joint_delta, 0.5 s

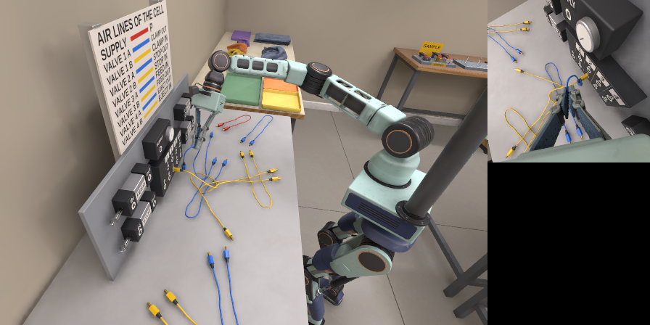R joints 13 81 93 66 -57 77 -55, 577 350 161, -15 51 -85, 96 29 0, 3. Torso joints 384. Base. Camera 3 850 692, 46 -63 -62, -76 -64 8

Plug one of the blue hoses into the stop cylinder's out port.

R486494531473510570438497 T501 B500500500
